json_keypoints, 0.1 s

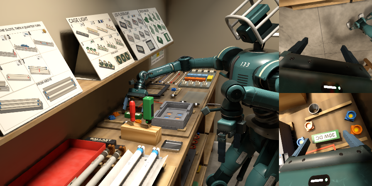R 599 -304 62, 37 50 -79, 81 -59 1, 110. L 405 517 182, -1 0 -100, -75 -66 0, 110. Base. Camera 854 1396 675, -16 -94 -29, -98 18 -2
{"right": {"points": [554.7, -363.5, 157.0, 546.1, -265.9, 62.0, 651.3, -342.3, 63.0]}, "left": {"points": [406.0, 516.7, 302.0, 356.5, 474.0, 182.2, 454.1, 560.0, 181.8]}, "base": [0.0, 0.0, 0.000]}

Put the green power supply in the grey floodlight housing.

{"right": {"points": [555.3, -360.4, 152.0, 546.7, -262.9, 56.9, 652.0, -339.1, 58.1]}, "base": [0.0, 0.1, 0.000]}
